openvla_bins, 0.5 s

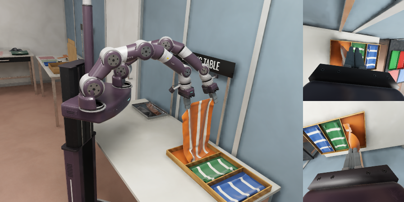R 213 32 1359, 15 89 44, -50 -31 81, 2. L 405 1 1469, 40 86 30, 45 10 -89, 6. Base. Camera 885, 6 -93 -36

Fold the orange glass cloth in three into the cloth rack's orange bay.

123 138 141 128 127 130 0 121 137 142 129 127 127 5 128 128 128
